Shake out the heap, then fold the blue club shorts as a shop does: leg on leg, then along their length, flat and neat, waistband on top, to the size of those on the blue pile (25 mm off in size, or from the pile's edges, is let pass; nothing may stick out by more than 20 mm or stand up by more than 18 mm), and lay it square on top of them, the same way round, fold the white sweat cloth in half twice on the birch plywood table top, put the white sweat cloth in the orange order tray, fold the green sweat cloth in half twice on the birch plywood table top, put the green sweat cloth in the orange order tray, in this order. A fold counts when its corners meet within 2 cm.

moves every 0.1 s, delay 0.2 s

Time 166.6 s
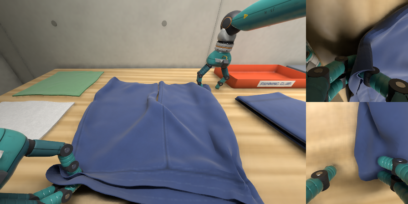C535 R569564370494600500401494515058t500462645i512537646m488537646e598483304 L467560274536588530519461590000t500507646i512497647m488495647e386471232 E479535

R500500500
hold
Rt500499500
hold
Rt500499500
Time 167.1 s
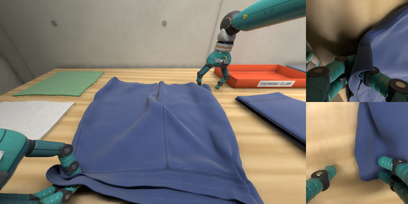C535 R569564370494600500401494515058t500462645i512537646m488537646e598483304 L467560274536588530519461590000t500507646i512497647m488495647e386471232 E479535

hold
Rt500502500i500498500m500498500
Rt500505500i500495500m500495500
hold
Rt500505500i500495500m500495500
Rt500505500i500495500m500495500
Rt500505500i500495500m500495500
Rt500505500i500495500m500495500
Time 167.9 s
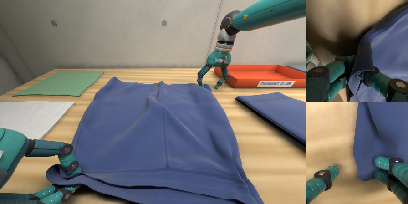C535 R569564370494600500401494515045t500469645i512530646m488530646e598483304 L467560274536588530519461590000t500507646i512497647m488495647e386471232 E479535

Rt500505500i500495500m500495500
Rt500505500i500495500m500495500
Rt500505500i500495500m500495500
Rt500505500i500495500m500495500
Rt500505500i500495500m500495500
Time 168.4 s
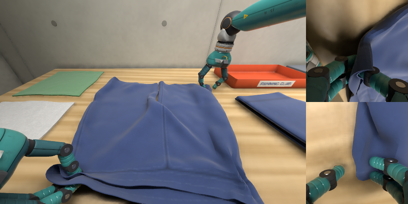C535 R569564370494600500401494515031t500476645i512524646m488524646e598483304 L467560274536588530519461590000t500507646i512497647m488495647e386471232 E479535

Rt500505500i500495500m500495500
Rt500505500i500495500m500495500
Rt500505500i500495500m500495500
Rt500505500i500495500m500495500
Rt500505500i500495500m500495500
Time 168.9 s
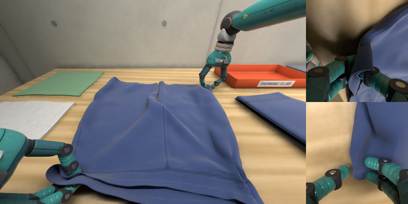C535 R569564370494600500401494515017t500483645i512517646m488517647e598483304 L467560274536588530519461590000t500507646i512497647m488495647e386471232 E479535

R500501500t500505500i500495500m500495500
R500502500t500505500i500495500m500495500
R500503500t500505500i500495500m500495500
R501504499t500505500i500495500m500494500
R501504499t500505500i500495500m500494500
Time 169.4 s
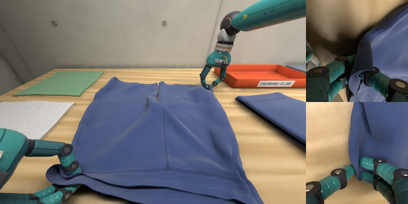C535 R569564370494600500401494515004t500490646i512511647m488511647e598484304 L467560274536588530519461590000t500507646i512497647m488495647e386471232 E479535

Rt500506500i500494500m500494500
Rt500502499i500493499m500498499
R501504499t500506498i500495498m500494498
Rt500518490i500486493m500484493
R502503500t500529483i500478488m500476488
Rt500532478i500474485m500473485
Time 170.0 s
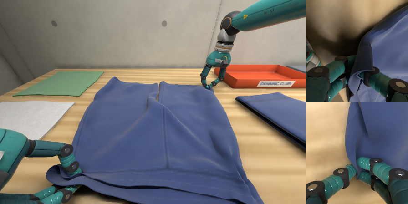C535 R569564370493600500401493515000t500492646i512508647m488508647e598484304 L467560274536588530519461590000t500507646i512497647m488495647e386471232 E479535

Rt500531479i500475486
R500502499t500530480
Rm500478487
R500503500
hold
hold
